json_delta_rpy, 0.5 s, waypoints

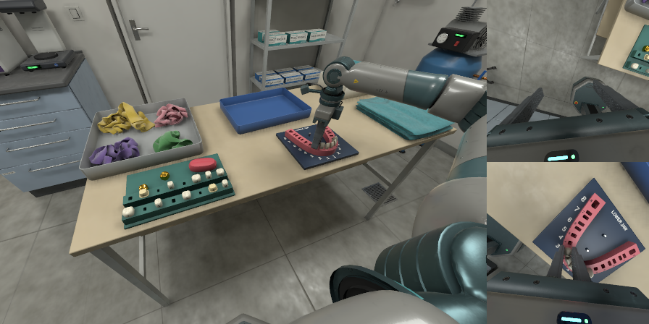R 515 -552 59, 0 -1 -100, 51 -86 1, 18. L 440 421 264, 0 0 -100, 33 -94 0, 128. Base. Head -28 44. Camera 126 -39 520, 64 -33 -69, -46 -89 0

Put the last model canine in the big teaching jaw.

{"right": {"position": {"x": 0.1, "y": 0.1, "z": -0.1}, "grip": 0.26}, "left": {"position": {"x": 0.2, "y": 0.1, "z": 0.0}, "rotation": {"roll": -0.1, "pitch": 0.0, "yaw": 0.0}}, "base": {"forward": 0.0, "left": 0.1, "turn_left": 0.0}, "head": {"pan": 0.1, "tilt": 0.0}}
